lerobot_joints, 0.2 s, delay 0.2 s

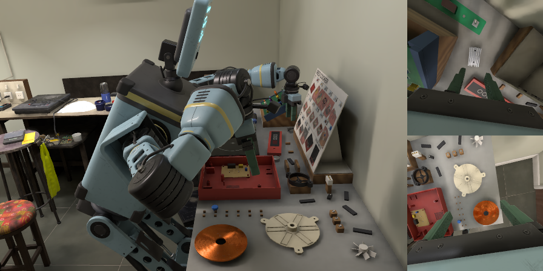R joints 148 72 -79 129 110 -106 60, 376 -321 262, 22 0 -98, 0 -100 0, 110. L joints 121 51 -87 65 89 -94 30, 609 446 85, 0 -1 -100, 27 -96 1, 44. Torso joints 358. Base. Camera 326 -1107 673, -9 91 -39, 100 6 -7
{"right_j1.pos": 148.2, "right_j2.pos": 72.2, "right_j3.pos": -79.4, "right_j4.pos": 129.0, "right_j5.pos": 109.7, "right_j6.pos": -106.2, "right_j7.pos": 59.9, "right_grip.pos": 100, "left_j1.pos": 121.2, "left_j2.pos": 51.0, "left_j3.pos": -86.7, "left_j4.pos": 64.9, "left_j5.pos": 89.2, "left_j6.pos": -93.9, "left_j7.pos": 29.7, "left_grip.pos": 40, "t1.pos": 358.5, "forward.pos": 0.0, "left.pos": 0.0, "turn_left.pos": 0.0}

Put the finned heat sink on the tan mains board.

{"right_j1.pos": 148.2, "right_j2.pos": 72.3, "right_j3.pos": -79.4, "right_j4.pos": 129.0, "right_j5.pos": 109.7, "right_j6.pos": -106.2, "right_j7.pos": 59.9, "right_grip.pos": 100, "left_j1.pos": 118.2, "left_j2.pos": 51.2, "left_j3.pos": -86.7, "left_j4.pos": 65.7, "left_j5.pos": 88.1, "left_j6.pos": -90.9, "left_j7.pos": 30.3, "left_grip.pos": 40, "t1.pos": 358.5, "forward.pos": -0.1, "left.pos": 0.0, "turn_left.pos": 0.0}
